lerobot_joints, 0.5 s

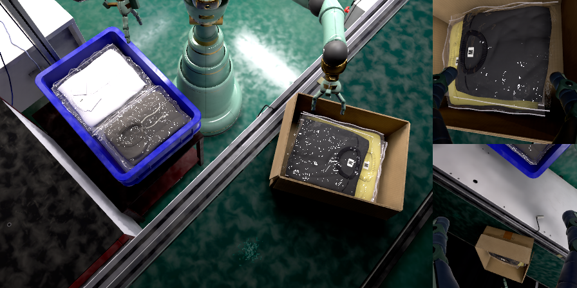R joints 108 64 -55 115 104 -108 -113, 345 -214 688, 39 17 -91, -91 23 -35, 83, tips 0 -50 96, 0 49 96. L joints 108 53 -87 65 78 -71 75, 565 361 614, 62 9 -78, -33 -87 -36, 72, tips 0 41 97, 0 -42 97. Torso joints 384. Camera 974 -11 1486, -33 4 -94, 2 100 4
{"right_j1.pos": 108.0, "right_j2.pos": 63.8, "right_j3.pos": -55.0, "right_j4.pos": 114.5, "right_j5.pos": 104.1, "right_j6.pos": -107.9, "right_j7.pos": -113.0, "right_grip.pos": 100, "right_thumb_x.pos": 0.0, "right_thumb_y.pos": -49.9, "right_thumb_z.pos": 96.1, "right_index_x.pos": 0.0, "right_index_y.pos": 49.5, "right_index_z.pos": 96.3, "left_j1.pos": 108.4, "left_j2.pos": 53.2, "left_j3.pos": -86.5, "left_j4.pos": 64.6, "left_j5.pos": 78.5, "left_j6.pos": -70.7, "left_j7.pos": 75.1, "left_grip.pos": 86, "left_thumb_x.pos": 0.0, "left_thumb_y.pos": 41.2, "left_thumb_z.pos": 96.9, "left_index_x.pos": 0.0, "left_index_y.pos": -41.6, "left_index_z.pos": 96.5, "t1.pos": 384.5}

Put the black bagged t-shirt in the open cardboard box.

{"right_j1.pos": 108.1, "right_j2.pos": 63.7, "right_j3.pos": -54.9, "right_j4.pos": 114.5, "right_j5.pos": 104.2, "right_j6.pos": -108.0, "right_j7.pos": -113.0, "right_grip.pos": 100, "right_thumb_x.pos": 0.0, "right_thumb_y.pos": -49.4, "right_thumb_z.pos": 95.7, "right_index_x.pos": 0.0, "right_index_y.pos": 49.5, "right_index_z.pos": 96.2, "left_j1.pos": 114.1, "left_j2.pos": 51.8, "left_j3.pos": -88.3, "left_j4.pos": 61.7, "left_j5.pos": 82.2, "left_j6.pos": -75.1, "left_j7.pos": 72.1, "left_grip.pos": 86, "left_thumb_x.pos": 0.0, "left_thumb_y.pos": 41.4, "left_thumb_z.pos": 96.5, "left_index_x.pos": 0.0, "left_index_y.pos": -41.5, "left_index_z.pos": 96.6, "t1.pos": 383.9}
